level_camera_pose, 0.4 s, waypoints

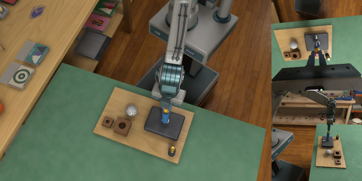R 85 985 483, 0 100 0, 93 0 -37, 13. Camera 1172, -3 87 49, 100 3 0
R521746371500600500593500463013

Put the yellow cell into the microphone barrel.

R521749371500600500593500463000
